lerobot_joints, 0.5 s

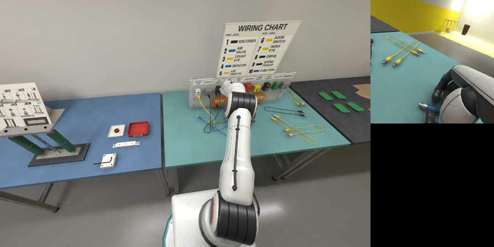R joints 19 60 60 -69 97 130, 646 -391 855, 14 -35 -93, -92 -39 0, 13, tips 25 42 154, 25 91 156, 9 62 105, -14 57 94, -30 55 85. Torso joints 530. Base. Head -8 49. Camera 20 145 1594, 65 -9 -75, -14 -99 0
{"j1.pos": 19.2, "j2.pos": 60.4, "j3.pos": 59.7, "j4.pos": -69.2, "j5.pos": 97.1, "j6.pos": 129.8, "grip.pos": 9, "thumb_x.pos": 24.7, "thumb_y.pos": 42.4, "thumb_z.pos": 154.4, "index_x.pos": 25.0, "index_y.pos": 90.7, "index_z.pos": 156.5, "middle_x.pos": 9.2, "middle_y.pos": 62.1, "middle_z.pos": 105.0, "ring_x.pos": -14.3, "ring_y.pos": 57.1, "ring_z.pos": 93.5, "little_x.pos": -30.0, "little_y.pos": 55.1, "little_z.pos": 84.6, "t1.pos": 530.0, "forward.pos": 0.0, "left.pos": 0.0, "turn_left.pos": 0.0, "pan.pos": -7.8, "tilt.pos": 48.6}

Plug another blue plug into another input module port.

{"j1.pos": 19.1, "j2.pos": 61.8, "j3.pos": 58.2, "j4.pos": -69.2, "j5.pos": 98.3, "j6.pos": 130.0, "grip.pos": 9, "thumb_x.pos": 23.8, "thumb_y.pos": 42.6, "thumb_z.pos": 154.3, "index_x.pos": 24.9, "index_y.pos": 90.8, "index_z.pos": 156.4, "middle_x.pos": 9.2, "middle_y.pos": 62.2, "middle_z.pos": 105.2, "ring_x.pos": -14.4, "ring_y.pos": 57.1, "ring_z.pos": 93.2, "little_x.pos": -30.0, "little_y.pos": 55.9, "little_z.pos": 84.1, "t1.pos": 530.0, "forward.pos": 0.1, "left.pos": -0.1, "turn_left.pos": 0.0, "pan.pos": -7.6, "tilt.pos": 48.6}
